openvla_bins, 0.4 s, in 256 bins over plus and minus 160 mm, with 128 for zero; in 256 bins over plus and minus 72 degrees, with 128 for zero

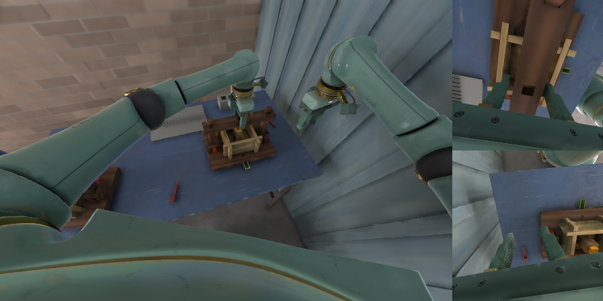R 278 -95 517, 0 55 84, -91 35 -23, 45. L 53 -121 598, 0 55 84, 28 80 -53, 58. Base. Camera 613, 0 -55 -84

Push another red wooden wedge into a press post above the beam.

128 128 128 128 128 128 103 128 125 122 128 128 128 127 128 128 128
